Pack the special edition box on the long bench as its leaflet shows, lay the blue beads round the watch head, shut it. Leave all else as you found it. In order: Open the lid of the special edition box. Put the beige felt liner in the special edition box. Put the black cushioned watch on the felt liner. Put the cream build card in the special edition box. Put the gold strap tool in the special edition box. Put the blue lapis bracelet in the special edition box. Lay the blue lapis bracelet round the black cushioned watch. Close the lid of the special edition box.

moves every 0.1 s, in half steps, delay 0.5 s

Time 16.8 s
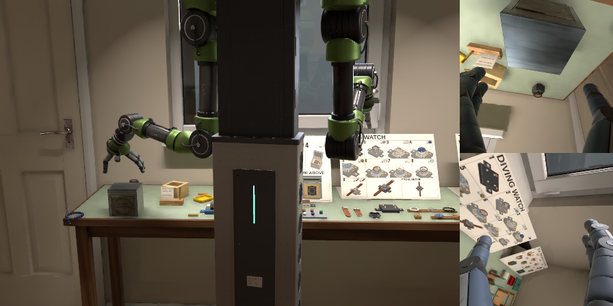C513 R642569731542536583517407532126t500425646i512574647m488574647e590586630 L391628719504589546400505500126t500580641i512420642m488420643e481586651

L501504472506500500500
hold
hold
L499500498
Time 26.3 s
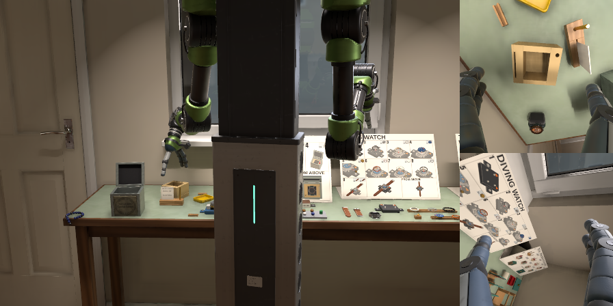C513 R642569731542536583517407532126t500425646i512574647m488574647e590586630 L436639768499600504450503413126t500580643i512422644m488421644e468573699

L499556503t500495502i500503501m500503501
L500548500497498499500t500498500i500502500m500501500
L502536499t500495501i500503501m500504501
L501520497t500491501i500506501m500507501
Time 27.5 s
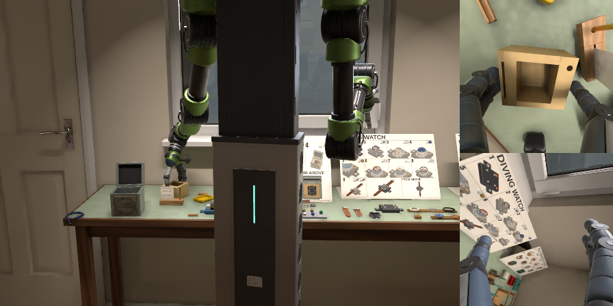C513 R642569731542536583517407532126t500425646i512574647m488574647e590586630 L436656769500600501453501412102t500559647i512439648m488441648e465567707

Lt500489500i500505500m500507500
Lt500483500i500509500m500511500
Li500511501
Lt500485500i500513500m500513500
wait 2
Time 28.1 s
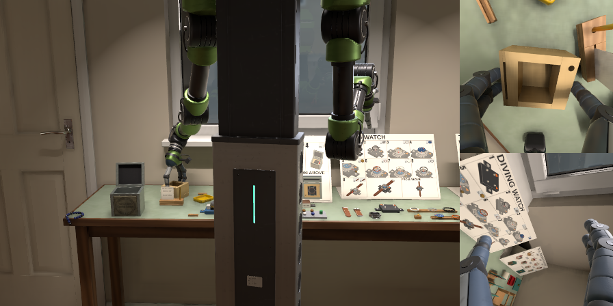C513 R642569731542536583517407532126t500425646i512574647m488574647e590586630 L436656769500600501453501412093t500556645i512446647m488445647e465567707

Li500512501
hold
L501496497
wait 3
L503476497500504500500
L502452495501510502500
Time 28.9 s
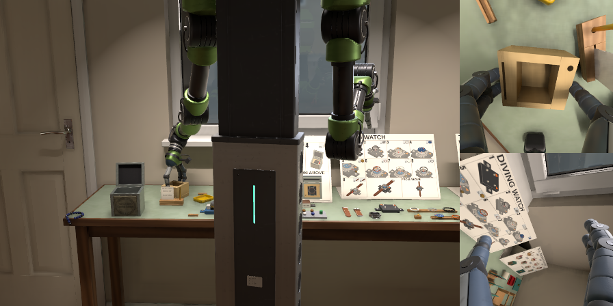C513 R642569731542536583517407532126t500425646i512574647m488574647e590586630 L436656769500600501453501412090t500554645i512446646m488446646e465567707

L497416491499532504500
L490390482500552506500
L485370457501564508500
L483364428501566510500
L483374391501556510500
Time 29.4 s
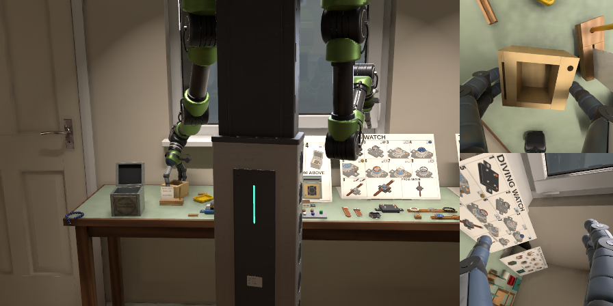C513 R642569731542536583517407532126t500425646i512574647m488574647e590586630 L437655769500600501452501412090t500554645i512446646m488446646e465568707

L482390364501544508500
L482408345500532506500
L478424340497526503500
L449444350498538505500
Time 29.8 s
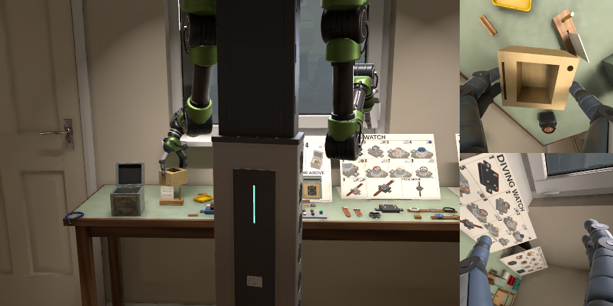C513 R642569731542536583517407532126t500425646i512574647m488574647e590586630 L435640767498600501433500426090t500554645i512446646m488446646e469575696

L415462367500554506500
L387486396501562508500
L375506421503560508500
L375526446503552508500
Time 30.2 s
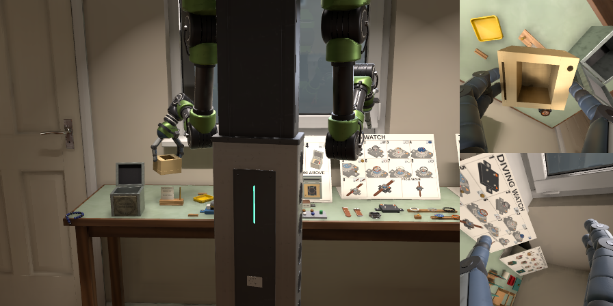C513 R642569731542536583517407532126t500425646i512574647m488574647e590586630 L432619744494600504414497449090t500554645i512446646m488446646e474584673

L380540462505544507500
L398546475505532507500
L417548482504524505500
L448544491
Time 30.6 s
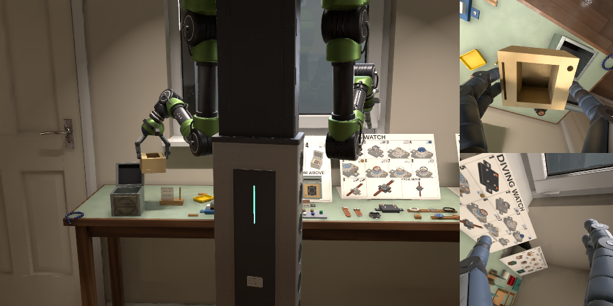C513 R642569731542536583517407532126t500425646i512574647m488574647e590586630 L420613725493600506404495472090t500554645i512446646m488446646e479586654

L471538497501508502500
L489526500
hold
hold
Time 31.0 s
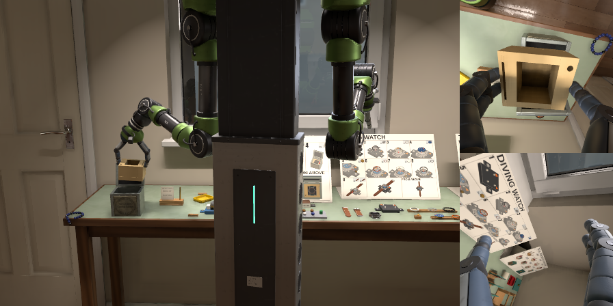C513 R642569732542536583517407532126t500425646i512574647m488574647e590586630 L399620718493599510400493500090t500554645i512446646m488446646e480586652

hold
hold
hold
L501508502501494502500
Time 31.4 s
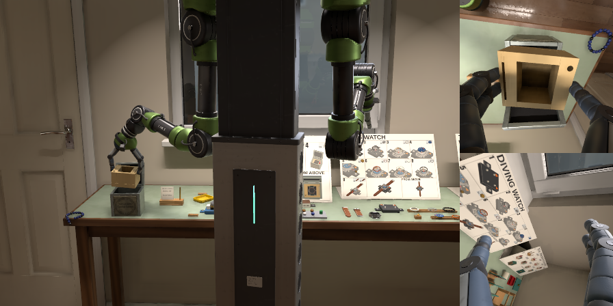C513 R642569731542536583517407532126t500425646i512574647m488574647e590586630 L394625717493599511400492505090t500554645i512446646m488446646e479586653

L502516506501490502500
L505522507501488502500
L504522505
L503520501
L502516499500498500500
L503510497
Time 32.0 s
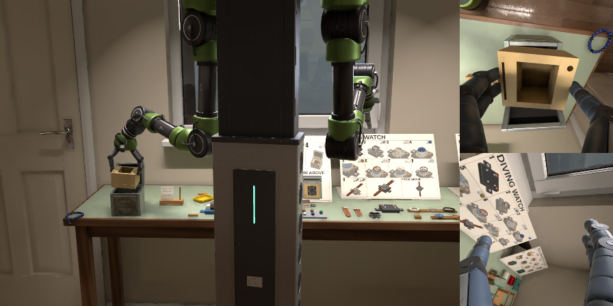C513 R642569731542536583517407532126t500425646i512574647m488574647e590586630 L394626717492599511400492505090t500554645i512446646m488446646e479586653

L504506494
L506502494497500499500
L504502494497500497500
L501504497494500494500
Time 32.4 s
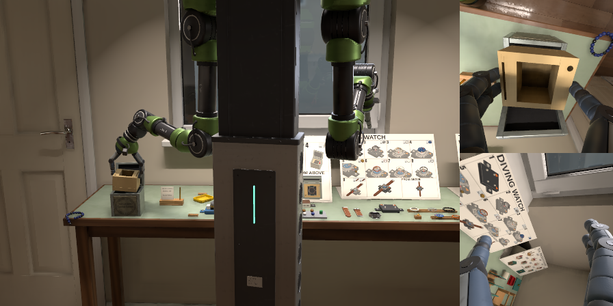C513 R642569731542536583517407532126t500425646i512574647m488574647e590586630 L394630719491599510400491499090t500554645i512446646m488446646e479586653

L497506503491500493500
L494508506490500489500
L494508506488500489500
L493508505490500489500
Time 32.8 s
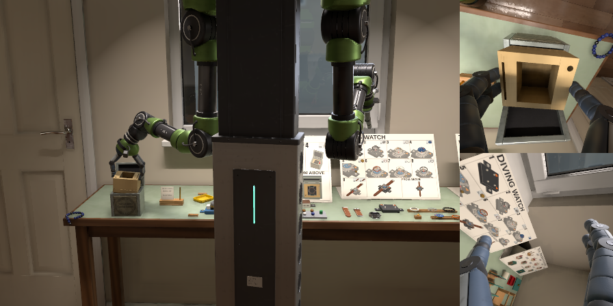C513 R642569731542536583517407532126t500425646i512574647m488574647e590586630 L395632718491599510400491499090t500554645i512446646m488446646e479586653

L495510504491500493500
L496520501
L498530501497500497500
L499540498
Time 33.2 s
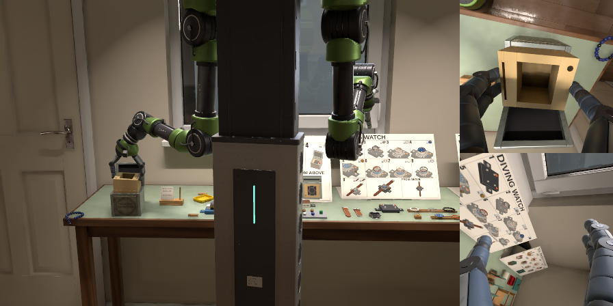C513 R642569731542536583517407532126t500425646i512574647m488574647e590586630 L395633719495600505400495499090t500554645i512446646m488446646e476586656

L501540497
L501538497
L501530497t500488501i500509501m500510501
L499520498t500496500i500503500m500503500
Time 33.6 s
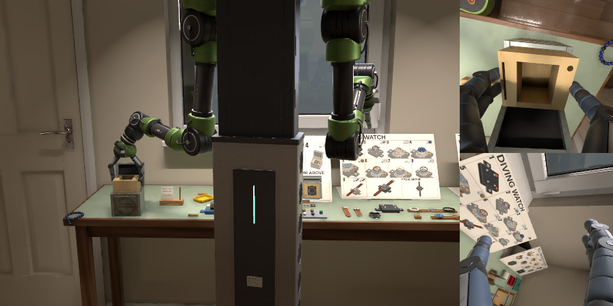C513 R642569731542536583517407532126t500425646i512574647m488574647e590586630 L394635720500600500400500499090t500554645i512446646m488446646e473586659

Lt500501500i500499500m500499500
Lt500502500i500498500m500498500
L501500497t500503500i500497500m500497500
Lt500504500i500496500m500496500
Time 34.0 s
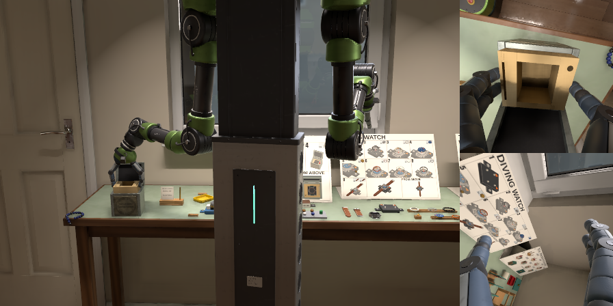C513 R642569731542536583517407532126t500425646i512574647m488574647e590586630 L394642720501600499400501499090t500554645i512446646m488446646e472586660

Lt500507500i500493500m500493500
Lt500505500i500496500m500496500
hold
hold
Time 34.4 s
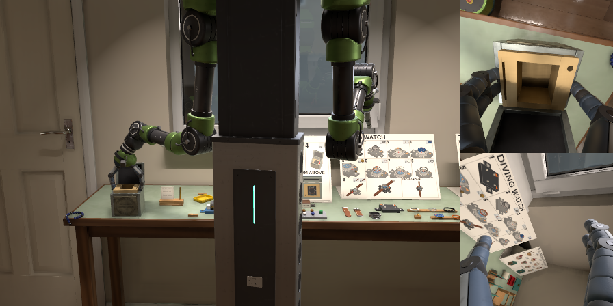C513 R642569731542536583517407532126t500425646i512574647m488574647e590586630 L393644720501600499400501499093t500555645i512445646m488445646e472586660

hold
hold
L506480500t500491500i500509500m500509500
L518460504t500487500i500512500m500512500
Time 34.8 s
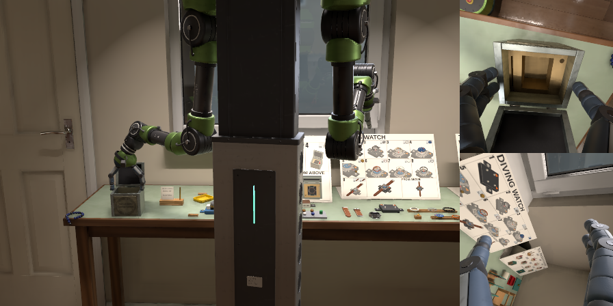C513 R642569731542536583517407532126t500425646i512574647m488574647e590586630 L394645720501600499400501499104t500561645i512439647m488439646e472586660

L552446516i500512500m500511500
L588444526500502500500t500495500i500503500m500504500
L620448538500504500500t500498500i500503500m500503500
L640450548500510500500
L653458556500518500500
L660466562501528497500
